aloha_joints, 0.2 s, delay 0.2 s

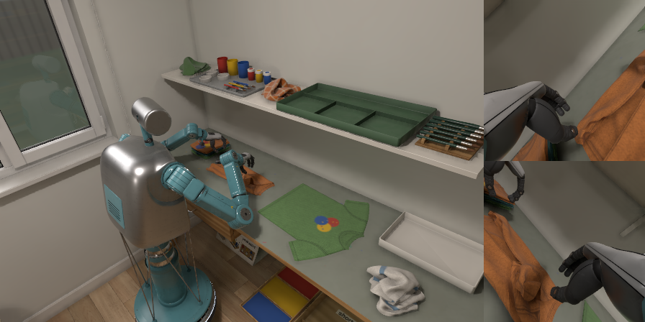R joints 43 32 -31 132 21 -88 35, 524 -149 931, 29 6 -95, 93 23 30, 33, tips 15 23 124, 21 71 125, 4 71 125. L joints 54 31 -40 117 24 -84 39, 578 143 922, 24 -3 -97, -95 19 -24, 33, tips 15 -23 124, 21 -71 125, 4 -71 125. Torso joints 233. Base. Camera -424 -1249 1875, 54 66 -52, 73 -68 -9
[0.950, 0.548, -0.705, 2.039, 0.418, -1.463, 0.674, 0.34, 0.015, -0.023, 0.124, 0.021, -0.071, 0.125, 0.004, -0.071, 0.125, 0.746, 0.554, -0.548, 2.297, 0.360, -1.535, 0.605, 0.35, 0.015, 0.023, 0.124, 0.021, 0.071, 0.125, 0.004, 0.071, 0.125, 0.233, 0.000, 0.000, 0.000]

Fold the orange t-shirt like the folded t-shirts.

[1.035, 0.524, -0.685, 2.005, 0.560, -1.534, 0.605, 0.34, 0.015, -0.023, 0.124, 0.021, -0.070, 0.125, 0.004, -0.071, 0.125, 0.822, 0.586, -0.481, 2.222, 0.561, -1.544, 0.513, 0.35, 0.015, 0.023, 0.124, 0.021, 0.070, 0.125, 0.004, 0.071, 0.125, 0.233, 0.000, 0.000, 0.000]
